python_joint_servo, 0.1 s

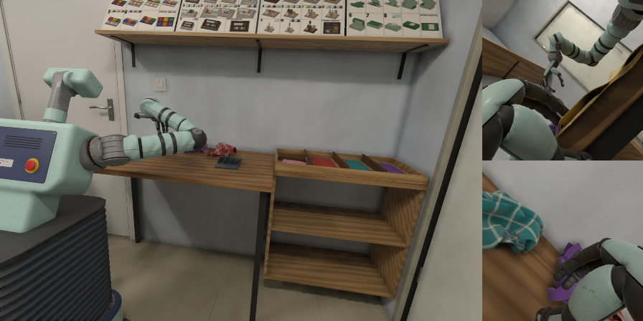R joints 92 78 -31 128 100 -115 103, 573 -209 937, 25 0 -97, 97 0 25, 33, tips 13 16 105, 18 62 105, 3 62 105. L joints 46 38 16 92 161 -117 -21, 529 220 795, -5 -77 -64, 4 64 -77, 43, tips 13 -12 105, 18 -67 105, 3 -68 106. Torso joints 54. Base. Camera -596 -799 1158, 95 13 -27, 15 -99 6
right.servo_j([1.602, 1.368, -0.541, 2.239, 1.752, -2.000, 1.795])
right.gripper.move(0.033)
right.move_thumb(0.013, 0.016, 0.105)
right.move_index(0.018, 0.062, 0.105)
right.move_middle(0.003, 0.062, 0.105)
left.servo_j([0.796, 0.659, 0.281, 1.605, 2.804, -2.043, -0.370])
left.gripper.move(0.043)
left.move_thumb(0.013, -0.012, 0.105)
left.move_index(0.018, -0.067, 0.105)
left.move_middle(0.003, -0.068, 0.106)
torso.move(0.054)
base.move(0.000, 0.000, 0.000)

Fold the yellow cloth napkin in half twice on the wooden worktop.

left.servo_j([0.803, 0.658, 0.277, 1.598, 2.801, -2.043, -0.372])
left.move_middle(0.003, -0.067, 0.106)
